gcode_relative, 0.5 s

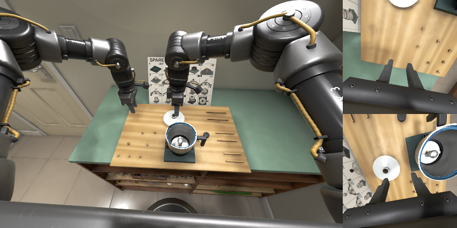R 540 1 179, -1 0 -100, -100 -1 1, 56. L 567 224 144, 0 0 -100, -100 -1 0, 34. Base. Camera 128 4 620, 65 3 -76, 5 -100 0

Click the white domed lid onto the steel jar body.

T1 G91 G1 X56.6 Y10.3 Z-63.5
T2 G91 G1 X0.2 Y0.2 Z-0.3
